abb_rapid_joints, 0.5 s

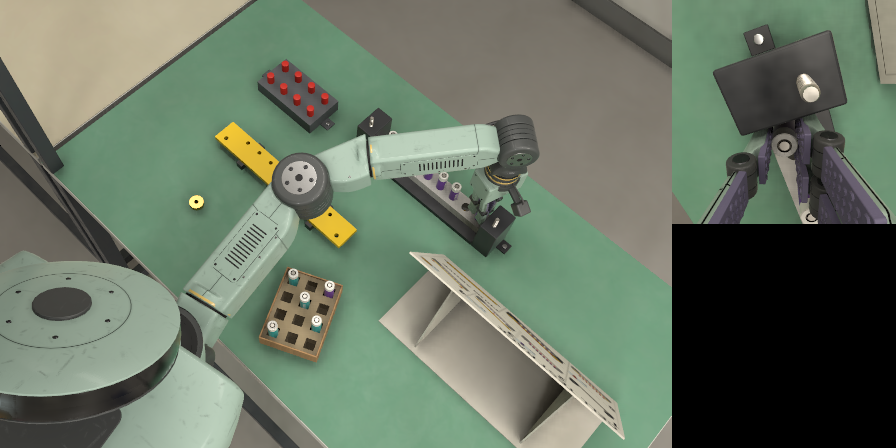R joints -1 102 87 55 82 99 66, 810 -299 75, 0 0 -100, -86 51 0, 16. Torso joints 611. Base. Camera 76 -358 1367, 38 20 -90, 52 -85 3
MoveAbsJ [-0.9,102.3,87.3,54.8,81.5,99.4,66.0], vmax, fine, tool0;
g_MoveTo 16.2;
Set_torso [611.5];
Set_base [0.0,0.0,0.0];

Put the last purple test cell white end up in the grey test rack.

MoveAbsJ [-1.0,102.2,87.3,54.9,81.5,99.4,66.4], vmax, fine, tool0;
g_MoveTo 31.2;
Set_base [0.0,0.2,0.0];
